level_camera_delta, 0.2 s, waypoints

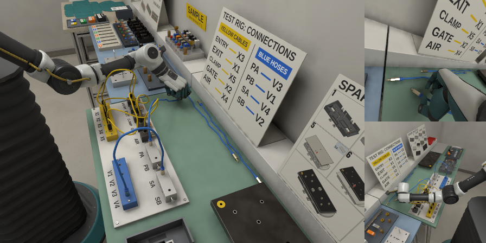R -18 605 883, 2 100 9, 96 0 -29, 9, tips 17 30 106, 18 64 108, 7 44 74, -10 40 66, -22 39 59. Base. Camera 1480, 0 64 77, 100 0 0

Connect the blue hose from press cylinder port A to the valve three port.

R500503502486500504501i500500500m500500500r500500500l500500500 B500500500
